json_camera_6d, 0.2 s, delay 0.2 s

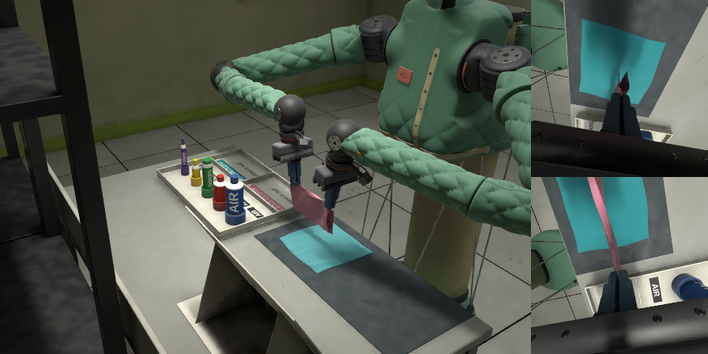R 86 13 1523, 9 94 33, -85 24 -47, 3. L 171 70 1403, -10 80 59, -85 24 -47, 2. Base. Camera 871, 1 -88 -47
{"right": {"position": [0.086, 0.013, 1.523], "rotation": [0.518, 0.240, -0.821, -0.851, 0.242, -0.466], "gripper": 0.003}, "left": {"position": [0.171, 0.070, 1.403], "rotation": [0.515, 0.548, -0.659, -0.851, 0.239, -0.467], "gripper": 0.002}, "base": [0.000, 0.000, 0.000]}

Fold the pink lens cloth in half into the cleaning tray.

{"right": {"position": [0.027, -0.028, 1.599], "rotation": [0.527, 0.237, -0.816, -0.845, 0.247, -0.474], "gripper": 0.003}, "left": {"position": [0.111, 0.031, 1.483], "rotation": [0.525, 0.552, -0.647, -0.845, 0.245, -0.476], "gripper": 0.004}, "base": [0.000, 0.000, 0.000]}
